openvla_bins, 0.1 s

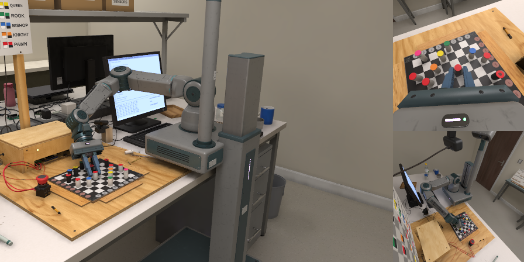R -371 150 1314, 38 86 -33, -81 14 -57, 21. Base. Camera 622, 6 -94 -33

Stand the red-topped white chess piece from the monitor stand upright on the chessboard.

128 128 128 128 128 128 80 128 128 128
